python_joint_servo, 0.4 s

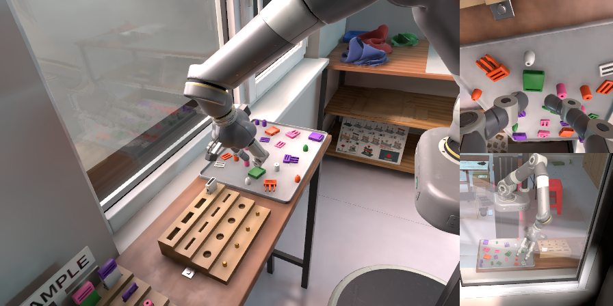R joints -49 41 -41 99 -16 73 7, 557 71 69, -13 -41 -90, 96 -29 -1, 20, tips 0 -23 176, 30 124 157, 0 21 178, -30 124 157. Torso joints 731. Camera 271 692 552, 40 -72 -56, -90 -44 -8
arm.servo_j([-0.862, 0.711, -0.714, 1.728, -0.280, 1.271, 0.127])
arm.gripper.move(0.020)
arm.move_thumb(0.000, -0.023, 0.176)
arm.move_index(0.030, 0.124, 0.157)
arm.move_middle(0.000, 0.021, 0.178)
arm.move_ring(-0.030, 0.124, 0.157)
torso.move(0.731)

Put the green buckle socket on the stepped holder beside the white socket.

arm.servo_j([-0.860, 0.723, -0.708, 1.736, -0.266, 1.246, 0.140])
arm.move_index(0.030, 0.125, 0.156)
arm.move_middle(0.000, 0.020, 0.178)
arm.move_ring(-0.030, 0.125, 0.156)
